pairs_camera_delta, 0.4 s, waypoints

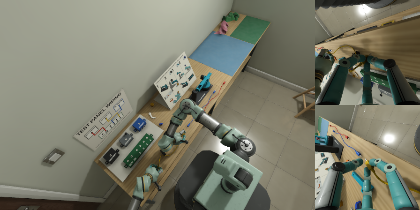R 190 222 1240, 60 -12 79, -42 80 44, 17, tips 0 -21 147, 13 6 149, -13 6 149. L -3 431 1120, 33 1 94, -33 94 11, 7, tips 0 8 146, 11 -8 148, -10 -7 147. Base. Camera 2069, -10 -52 -85

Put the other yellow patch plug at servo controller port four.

R: position x=-15 y=+1 z=-14 rotation rx=-9.7 ry=-8.8 rz=+8.3 grip=-15 thumb thumb_x=+0 thumb_y=+0 thumb_z=+0 index index_x=-5 index_y=-1 index_z=-2 middle middle_x=+4 middle_y=+0 middle_z=-1 | L: position x=-5 y=-9 z=-8 rotation rx=+1.2 ry=-0.3 rz=-1.5 grip=-7 index index_x=-18 index_y=+4 index_z=-9 middle middle_x=+18 middle_y=+2 middle_z=-9 | base forward=+0 left=+0 turn_left=+0.0
